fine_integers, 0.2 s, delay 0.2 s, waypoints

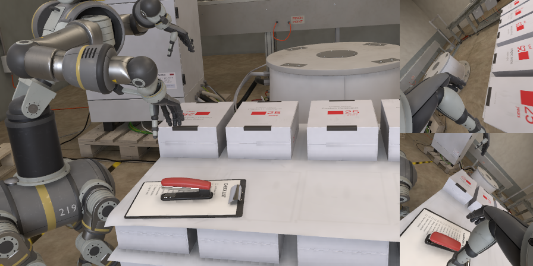R 249 -562 823, 0 0 -100, 82 58 0, 81, tips 13 -11 103, 18 89 104, 3 90 105, -10 90 102, -23 85 87. L 590 -95 927, 0 0 -100, -100 0 0, 81, tips 13 10 103, 18 -89 104, 3 -89 105, -11 -90 102, -24 -88 86. Camera -294 -1655 1222, 48 81 -33, 84 -54 -9
24907,-56154,82340,-14439,-27860,52,8060,1254,-1069,10318,1767,8899,10427,346,8957,10513,-1042,9026,10210,-2324,8528,8716,59041,-9458,92738,-22205,22221,40,8060,1262,1030,10331,1774,-8900,10427,335,-8950,10526,-1055,-9013,10209,-2358,-8788,8574

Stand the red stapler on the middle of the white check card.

done
